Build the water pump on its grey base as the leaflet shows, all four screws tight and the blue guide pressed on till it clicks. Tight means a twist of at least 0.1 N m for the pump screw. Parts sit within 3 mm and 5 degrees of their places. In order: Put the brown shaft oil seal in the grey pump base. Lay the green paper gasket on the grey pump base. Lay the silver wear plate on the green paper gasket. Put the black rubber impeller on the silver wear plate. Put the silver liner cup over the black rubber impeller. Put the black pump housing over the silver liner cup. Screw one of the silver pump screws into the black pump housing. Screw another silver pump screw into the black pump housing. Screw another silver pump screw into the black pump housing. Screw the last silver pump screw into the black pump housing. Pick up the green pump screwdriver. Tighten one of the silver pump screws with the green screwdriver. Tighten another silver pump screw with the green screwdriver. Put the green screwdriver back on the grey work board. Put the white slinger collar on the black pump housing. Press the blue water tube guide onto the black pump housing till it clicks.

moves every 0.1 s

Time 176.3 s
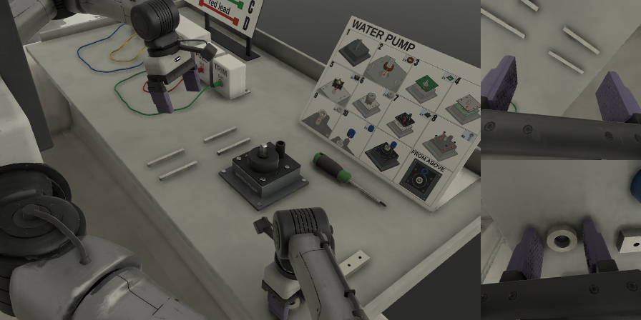C540 R524674359499600500576500566047e528608279 L469633459522597488450500414093e393594512

R500500500500500500460
R500500501500500500460
R500500501500500500466
hold
hold
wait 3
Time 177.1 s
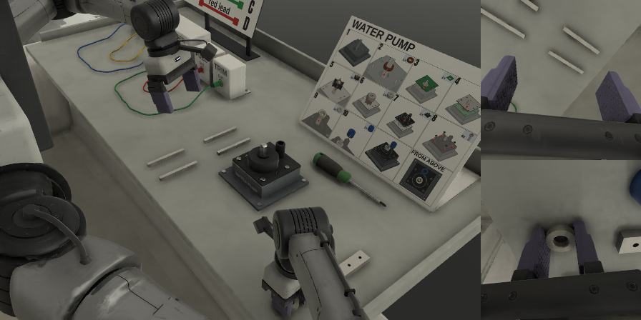C540 R524674359499600500576500566031e528608280 L469633459522597488450500414093e393594512

R500483504
R500465509
R499448515
R498443520e510478517
R496448534
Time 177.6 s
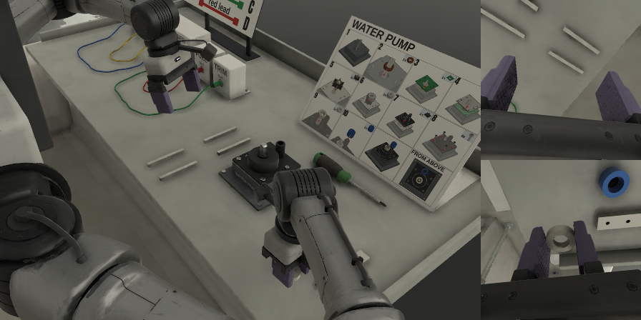C540 R524655364500600500576500566031e531602283 L469633459522597488450500414093e393594512

R495461548
R493479560
R492492565
R491499567e513496571
R491500568
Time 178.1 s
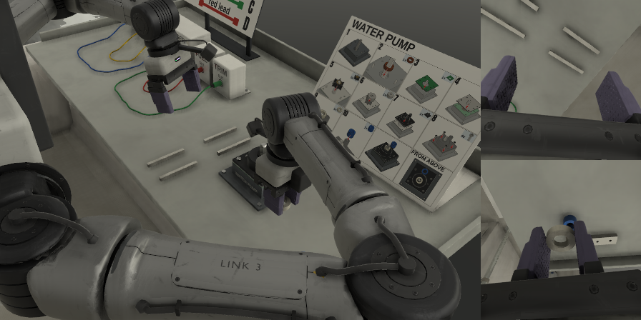C540 R521644390499600499576501566031e540597315 L469633459522597488450500414093e393594512

R492500568
R492501568
R492501568
R492502565e487501564
R494502554e486498552
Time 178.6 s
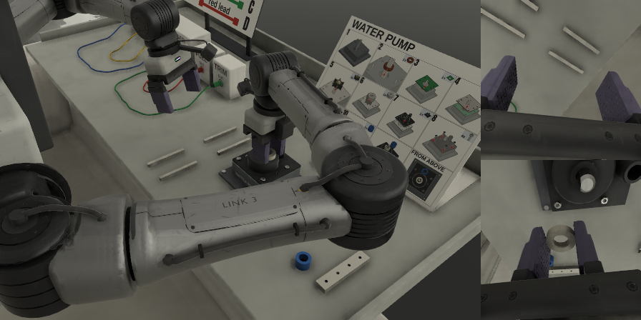C540 R516644429499600499576501566031e537597350 L469633459522597488450500414093e393594512

R496503540
R499503521
hold
R501501500
hold
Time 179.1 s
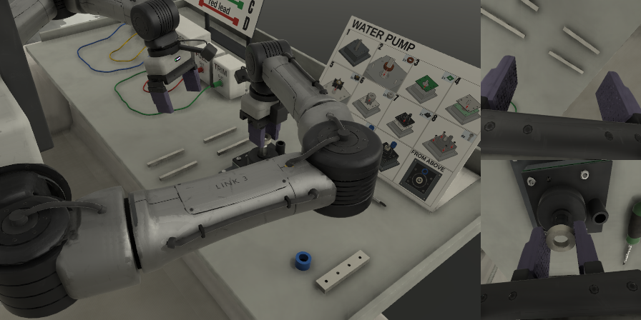C540 R515645439499600500576500566031e534597360 L469633459522597488450500414093e393594512

R500501500
R501504500
R501508500
R500510500
R500510500
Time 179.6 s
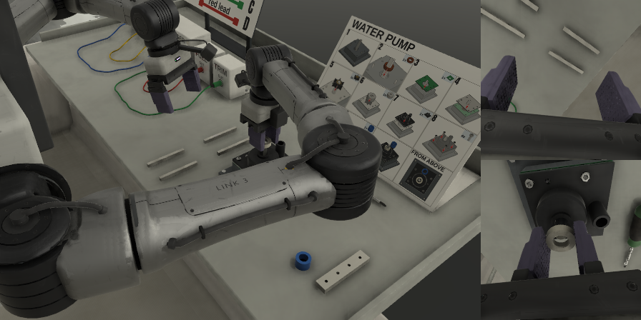C540 R515648439499600500576500566031e534598360 L469633459522597488450500414093e393594512

R500511500
R500513500
R500512500
R500510500
hold
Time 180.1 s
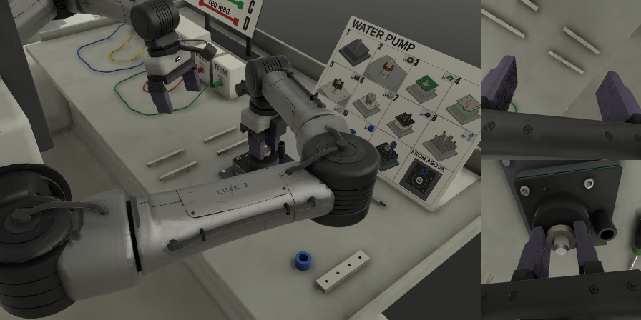C540 R515653439499600500576500566031e534602360 L469633459522597488450500414093e393594512

R500502500
hold
hold
R500501500500500500515
R500501500500500500514
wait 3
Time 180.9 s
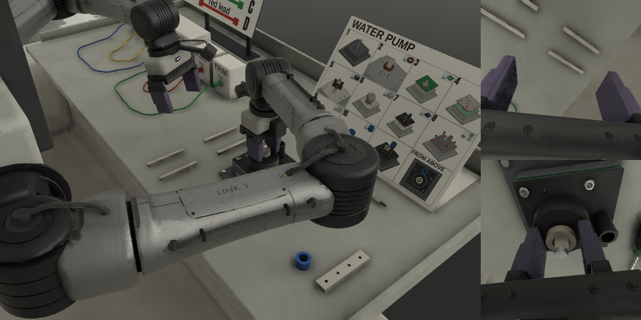C540 R515654439499600500576500566044e534602360 L469633459522597488450500414093e393594512

hold
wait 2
R500492500
R500479500
R503472491500496500504
R508476475500489500500
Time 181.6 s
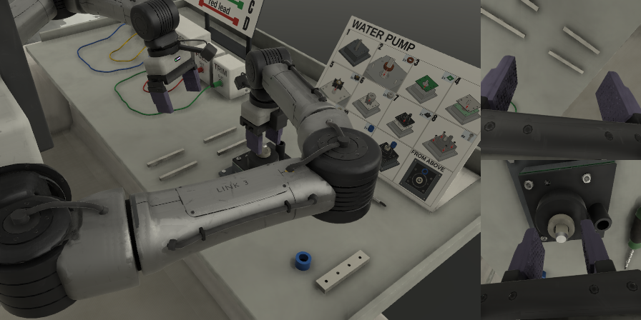C540 R515647439499600500574500567045e535599359 L469633459522597488450500414093e393594512

R513489458500483500500e513492458
R515501448500478500500e513497449
R516511444500476500504
R516518443499476501497
R516521444499477500500
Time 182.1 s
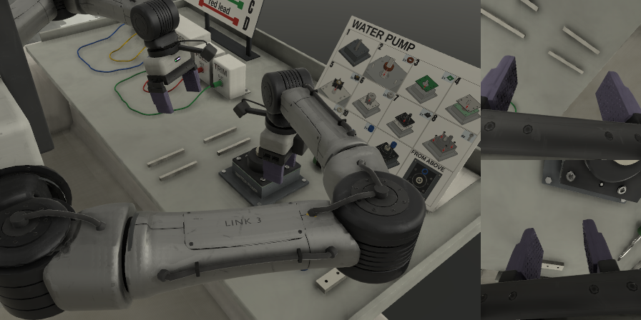C540 R522647416500600501548500587049e540599333 L469634459522597488450500414093e393594512

R516524445500477500500
R515524446500477500500e497507443
R515524447500478500500
R513520454500481500500
R510516464499485500500
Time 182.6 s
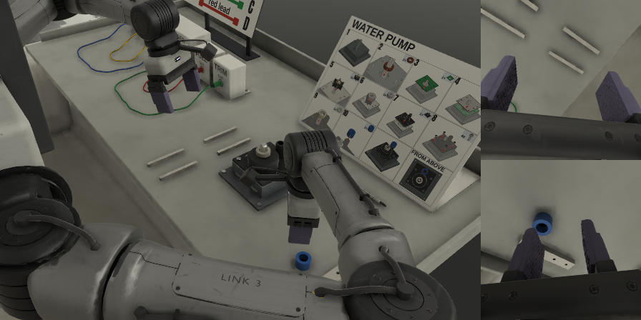C540 R530660386499600500507500600046e538604305 L469633459522597488450500414093e393594512

R506510478500490500500
R503505491
R501501498
R500500501499500500500
hold
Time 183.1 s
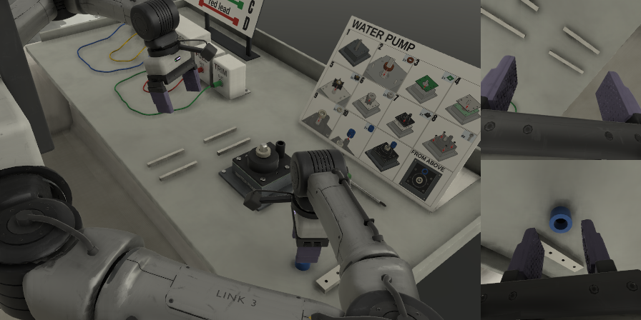C540 R532662380499600500498500600046e537605299 L469633459522597488450500414093e393594512

R500500500
R500505499
R501513499
R501518499
R500517500
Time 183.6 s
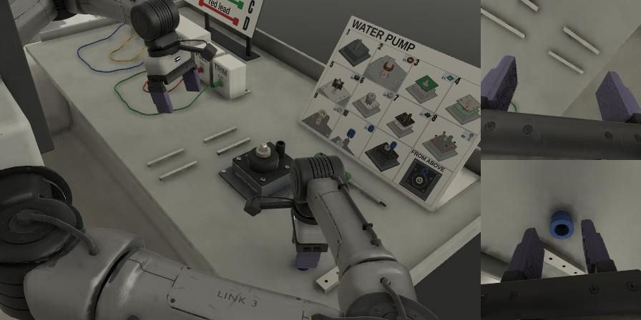C540 R532667380499600500498500600046e537606300 L469633459522597488450500414093e393594512

R500513500
R500512500
R500509500
hold
hold
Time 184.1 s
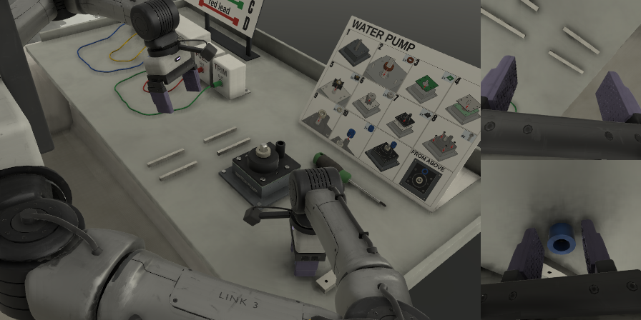C540 R532672380499600500498500600046e537609300 L469633459522597488450500414093e393594512

R500500500500500499460
R500500500500500499460
R500500500500500500460
hold
hold
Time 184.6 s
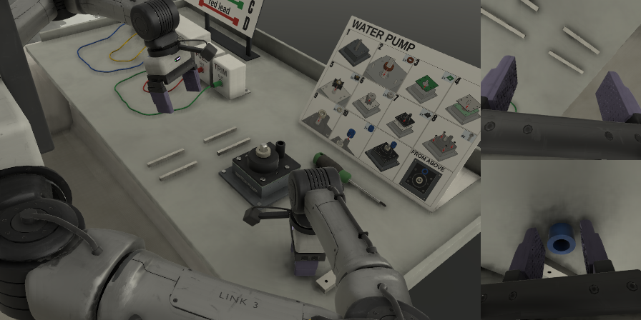C540 R532672380500600500498500600039e537609300 L469633459522597488450500414093e393594512

R500500500500500500461
hold
hold
hold
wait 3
R500485505
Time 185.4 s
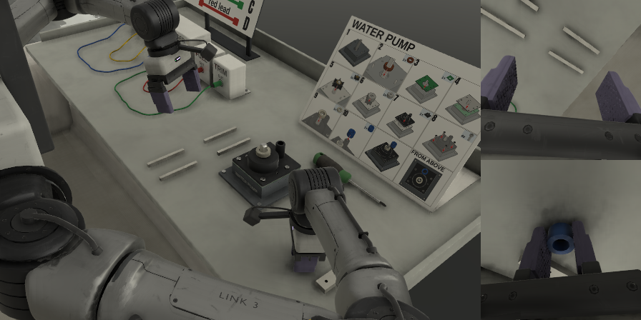C540 R532672380500600500498500600028e537609300 L469633459522597488450500414093e393594512

R499468511
R499452518
R497448525e506476522 Le500500500
R496456539e508479537
R494470552e508485553 Le499498500
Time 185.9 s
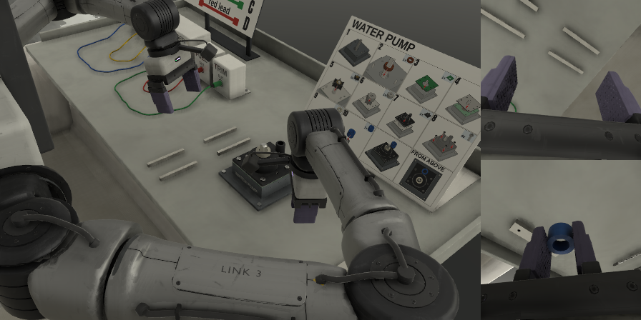C540 R531649394500600500498500600028e539600310 L469633459522597487450500414093e393594512

R493486561e505491563
R492496564
R493500565
R493501565
R493501565
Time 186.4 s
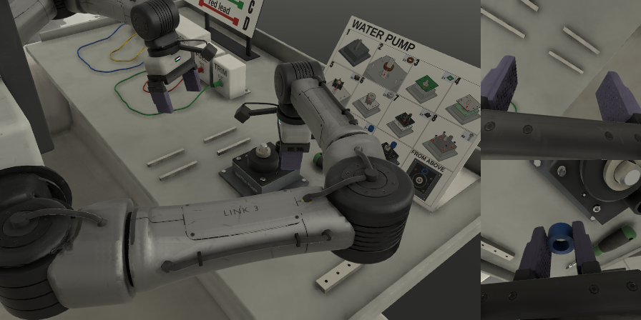C540 R527647427499600499498501600028e539598343 L469633459522597488450500414093e393594512

R493502563500500499500
R494503551
R495503538e486501535
R499503520e492498518 Le500502500
hold
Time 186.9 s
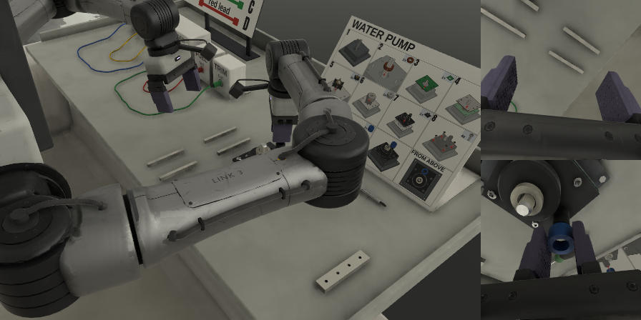C540 R525648447500600499498501600028e532598366 L469634459522597488450500414093e393593512

R501502500
hold
hold
R500505499
R500509499501501500500
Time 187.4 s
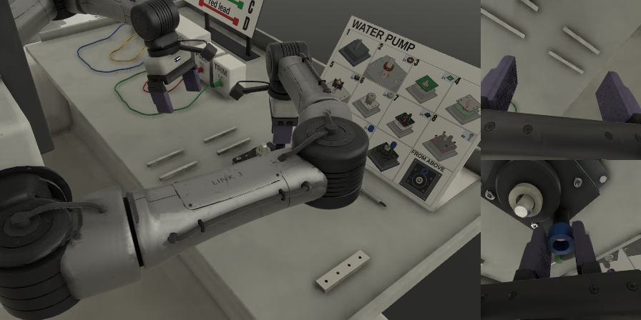C540 R525649447500600499498501600028e532599366 L469633459522597488450500414093e393594512

R500510499
R500509500
hold
R501503500
hold
hold
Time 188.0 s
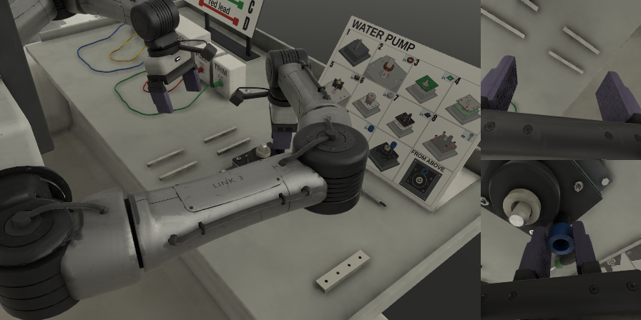C540 R525652447500600500499500600028e532601365 L469633459522597488450500414093e393594512

R500501500
R500503500
R500504500
R500504500
R500504500
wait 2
R500500499
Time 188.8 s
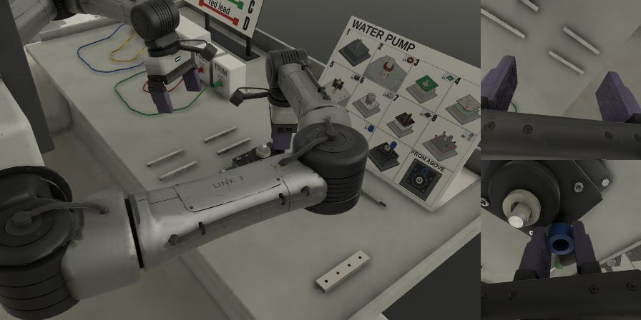C540 R525653447500600500499500600028e532601365 L469633459522597488450500414093e393594512

R500497499
R500496500
hold
hold
R500497500500500500518
R500498500
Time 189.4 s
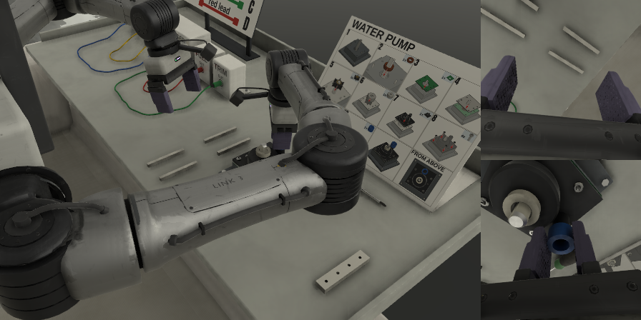C540 R525653447500600500499500600028e532601365 L469633459522597488450500414093e393594512

hold
hold
hold
R500499499
R500486499
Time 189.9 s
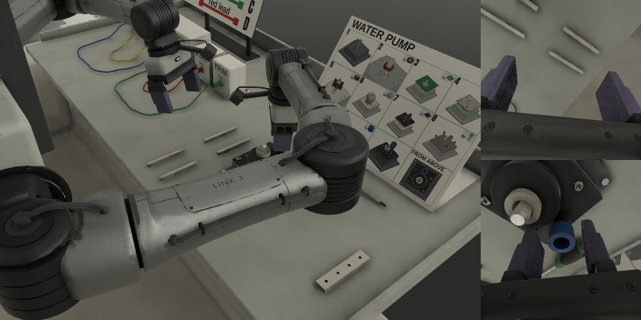C540 R525652446500600500499500600046e532601365 L469633459522597488450500414093e393594512

R501472497500500500524
R502467483
R503473465
R505483448e517489449
R505491439e516492442
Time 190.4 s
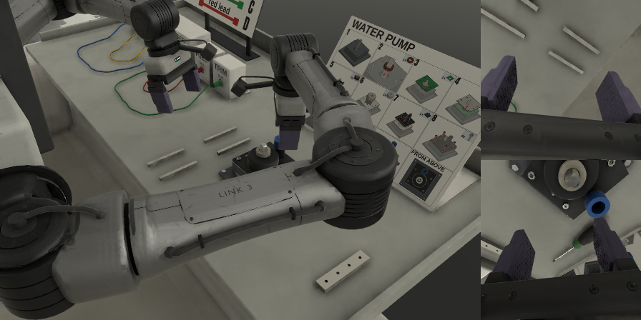C540 R526638431500600500499500600070e536595353 L469633459522597487450500414093e393594512

R505496434e513495437
R505497434
R506496434
R505497437
R504498447
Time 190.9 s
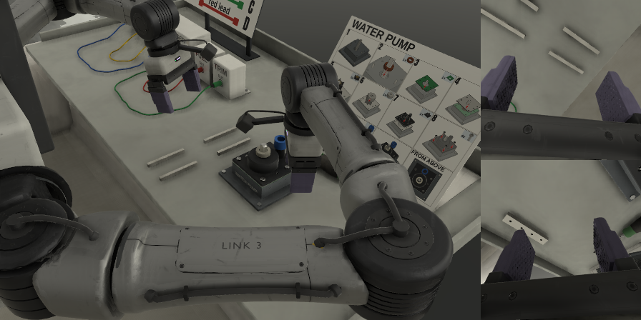C540 R529637398500600500499500600070e540594320 L469633459522597487450500414093e393594512

R503498461
R502499479
hold
hold
hold
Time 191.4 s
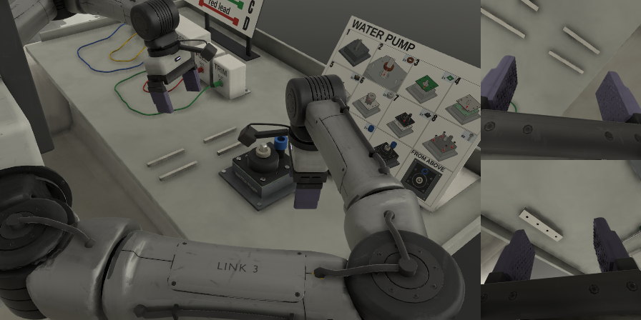C540 R530636391500600500499500600070e539594310 L469633459522597488450500414093e393594512

hold
hold
hold
hold
hold
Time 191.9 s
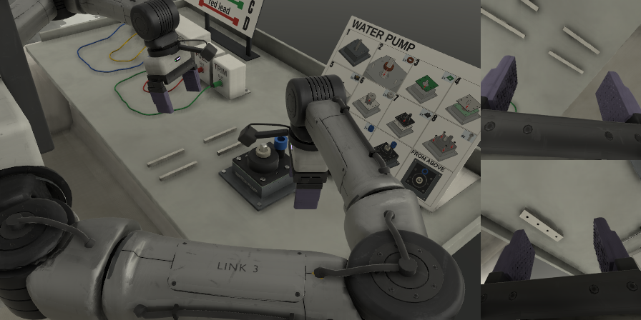C540 R530636391500600500499500600070e539594310 L469633459522597488450500414093e393594512

hold
hold
hold
hold
hold
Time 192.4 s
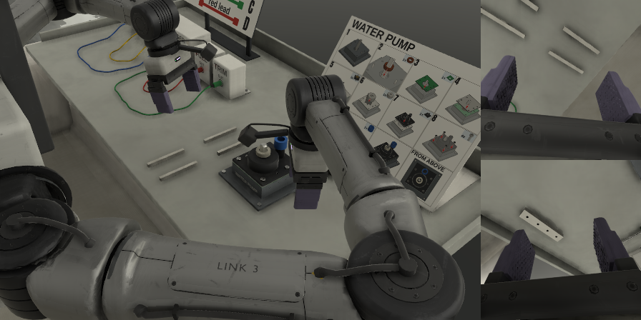C540 R530636391500600500499500600070e539594310 L469633459522597488450500414093e393594512

done
